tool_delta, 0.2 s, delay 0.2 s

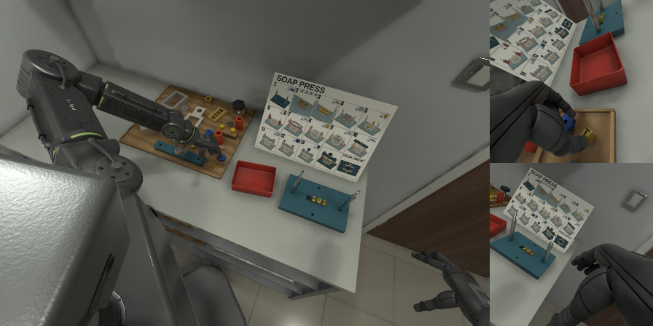R 375 503 53, -21 96 19, 31 -12 94, 81, tips 13 -10 103, 18 89 104, 3 90 105, -11 90 102, -24 88 86. L -95 689 469, 4 99 -13, -96 1 -27, 18, tips 13 -18 105, 13 -61 106, 6 -36 62, -9 -34 56, -18 -33 50. Base. Camera 753, 3 83 55, 100 -4 0

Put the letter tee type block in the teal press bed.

R500500500500500500500t500500500 L499497497496496542501t500500500i500500500m500500500l500500500 B500500500
